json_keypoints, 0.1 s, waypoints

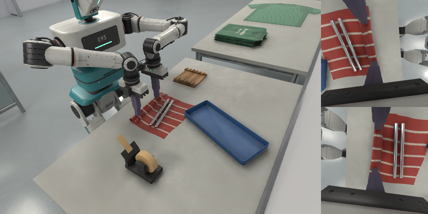R 445 -82 30, 0 0 -100, 99 11 0, 0. L 418 72 30, 0 0 -100, -99 -11 0, 0. Base. Camera 1065 -519 659, -57 53 -63, 73 68 -8
{"right": {"points": [445.3, -81.7, 150.0, 435.4, -83.3, 30.0, 455.3, -81.1, 30.0]}, "left": {"points": [418.2, 71.8, 150.4, 408.0, 70.5, 30.4, 427.9, 72.7, 30.4]}, "base": [0.0, 0.0, 0.000]}

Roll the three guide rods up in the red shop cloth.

{"right": {"points": [445.3, -82.0, 147.8, 435.2, -83.2, 27.9, 455.1, -81.2, 27.8]}, "left": {"points": [418.4, 72.3, 147.9, 408.0, 70.5, 28.0, 427.9, 72.6, 27.9]}, "base": [-0.1, 0.0, 0.001]}
